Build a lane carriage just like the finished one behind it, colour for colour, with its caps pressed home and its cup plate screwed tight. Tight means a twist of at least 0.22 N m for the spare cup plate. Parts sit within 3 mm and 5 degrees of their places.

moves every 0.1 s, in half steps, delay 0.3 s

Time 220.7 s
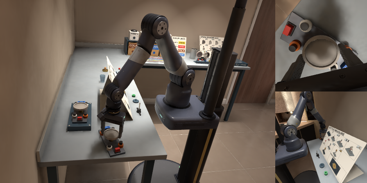C525 R485659453500600500404500529078e522529480

R501508502500516500500
R501508502500516500500
R501510502500516500500
R501508502500516500500
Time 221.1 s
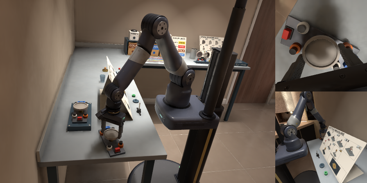C525 R485659453500600500408500540078e522529480

R501508502500516500500
R501508502500516500500
R501510502500516500500
R501508502500516500500
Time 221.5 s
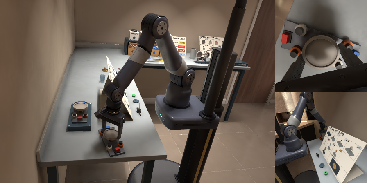C525 R485659453500600500414500550078e522529480

R501508502500516500500
R501508502501516502500
R501508502500516500500
R499508503500516500500
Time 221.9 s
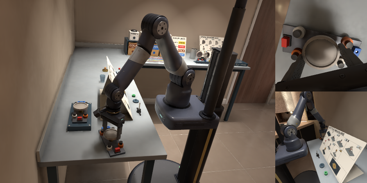C525 R485659453500600500420500560078e522529480

R499510503500516500500
R499508503500516500500
R501508502500516500500
R501508502500516500500
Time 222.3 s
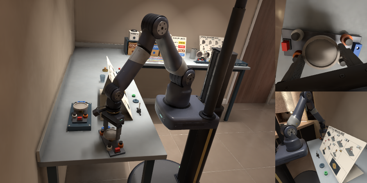C525 R485659453500600500428500569078e522529480

R499508503500516500500
R499508503500516500500
R499508503501516502500
R499510503500516500500
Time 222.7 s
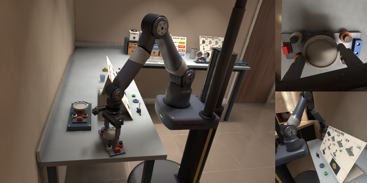C525 R485659453500600500436500577078e522529480

R499508503500516500500
R499508503501516502500
R499508503500516500500
R499508503500516500500
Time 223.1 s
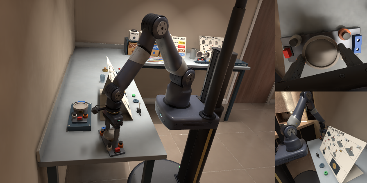C525 R485659453500600500446500584078e522529480

R499508503500516500500
R499510503500516500500
R499508503500516500500
R499508503500516500500
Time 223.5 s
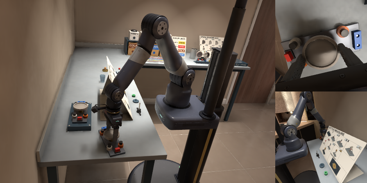C525 R485659453500600500456500590078e522529480

R499508503500516500500
R499508503500516500500
R499510503500516500500
R499508503500516500500
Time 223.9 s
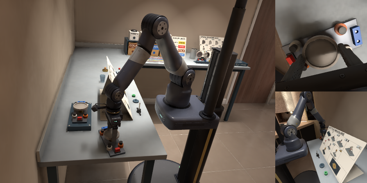C525 R485659453500600500467500594078e522529480

R499508503500516500500
R499508503500516500500
R499508503500516500500
R499508503500516500500
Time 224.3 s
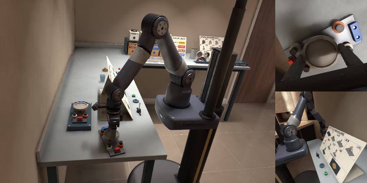C525 R485659453500600500478500598078e522529480

R499510503500516500500
R499508503500516500500
R499508503500516500500
R499508503500514500500
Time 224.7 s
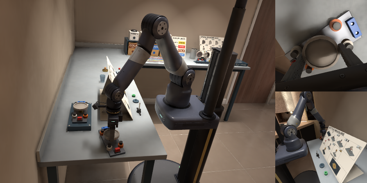C525 R485659453500600500489500599078e522529480

R499508503500512500500
R499510503500510500500
R499508503500508500500
R499508503500506500500
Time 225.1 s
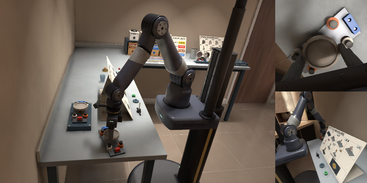C525 R485659453500600500501500600078e522529480

hold
hold
hold
R499508503500502500500
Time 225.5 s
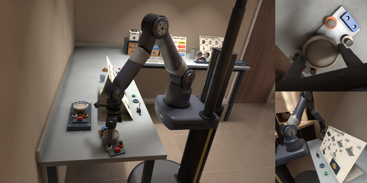C525 R485659453500600500506500600078e522529480

R499508503500504500500
R499510503500508500500
R499508503500512500500
R499508503500514500500
R499508503500514500500
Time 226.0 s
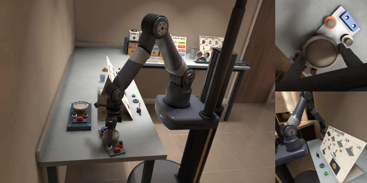C525 R485659453500600500508500600078e522529480

R499508503500516500500
R499510503500516500500
R499508503500516500500
R499508503500516500500
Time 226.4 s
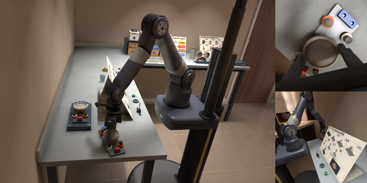C525 R485659453500600500518500598078e522529480

R499508503500516500500
R499508503500516500500
R499508503500516500500
R499510503500516500500
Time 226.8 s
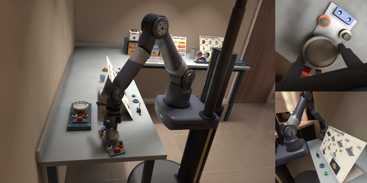C525 R485659453500600500529500596078e522529480

R499508503502516499500
R499508503502516499500
R500508504500516500500
R500508504500516500500
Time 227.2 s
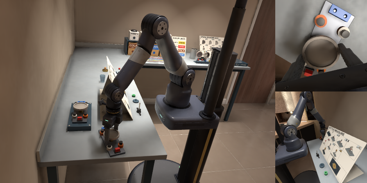C525 R485659453500600500540500592078e522529480

R500508504502518499500
R499510503502516499500
R500508504502516499500
R500508504502516499500
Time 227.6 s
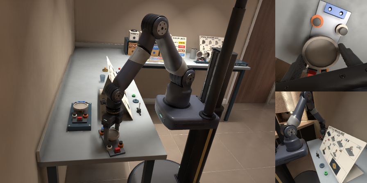C525 R485659453500600500551500586078e522529480

R500508504502516499500
R500510504502516499500
R500508504502516499500
R500508504502516499500
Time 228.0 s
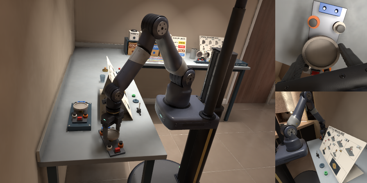C525 R485659453500600500561500579078e522529480

R500510504502516499500
R500508504502516499500
R500508504502516499500
R500510504502516499500
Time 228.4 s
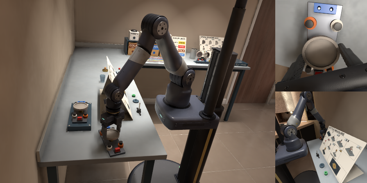C525 R485659453500600500569500573078e522529480

R500508504502518499500
R500508504502516499500
R500508504502516499500
R500510504502516499500
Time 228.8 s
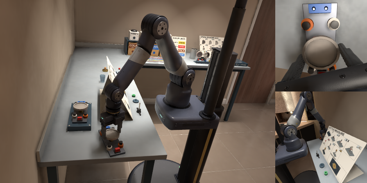C525 R485659453500600500578500563078e522529480

R500510504502516499500
R500508504502516499500
R500508504502516499500
R500508504502516499500
